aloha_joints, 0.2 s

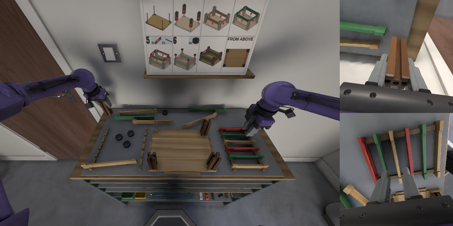R joints 158 60 18 112 -40 -88 -34, 451 -360 132, 0 0 -100, -100 2 0, 26. L joints 125 38 33 71 -36 -66 28, 653 359 112, 26 -2 -97, 7 100 0, 36. Torso joints 754. Base. Camera 131 -1 590, 69 -1 -72, -1 -100 0
[2.184, 0.662, 0.572, 1.248, -0.633, -1.146, 0.484, 0.38, 2.763, 1.045, 0.307, 1.950, -0.699, -1.537, -0.598, 0.28, 0.754, 0.000, 0.000, 0.000]

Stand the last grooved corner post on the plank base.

[2.292, 0.659, 0.566, 1.329, -0.613, -1.212, 0.564, 0.00, 2.761, 1.048, 0.305, 1.952, -0.704, -1.533, -0.598, 0.28, 0.755, 0.000, 0.000, 0.000]
